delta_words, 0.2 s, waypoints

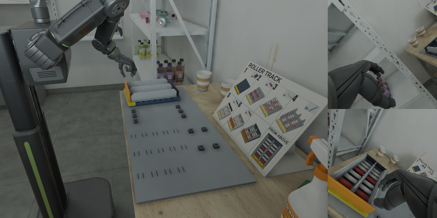R -178 369 1081, 3 100 7, 97 -4 23, 25, tips 12 20 105, 20 58 105, 6 58 105, -8 34 55, -19 34 49. L -310 261 1509, 29 95 8, -92 31 -26, 63, tips 12 -1 104, 20 -77 105, 5 -77 106, -8 -34 56, -18 -33 50. Base. Camera 541, 0 46 89, 100 0 0

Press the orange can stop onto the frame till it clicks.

R right 2 up 6 near 5 tipaway 0 close 1t500501500i500500500m500500500r500499501l501500501 L away 1 open 1t500501500i500499500m500500500r500500499l500500500 B500500500
